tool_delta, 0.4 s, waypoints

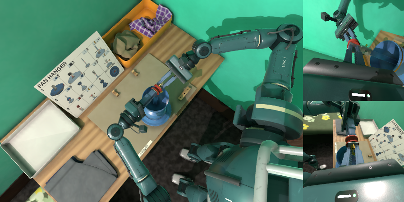R 42 690 289, -71 50 -49, -68 -34 65, 12. L 5 689 247, 68 1 73, 13 98 -13, 9. Base. Camera 1059, 0 95 30, 100 0 0

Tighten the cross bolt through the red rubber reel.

R500501500500500500488 L501499500501500500515 B500500500
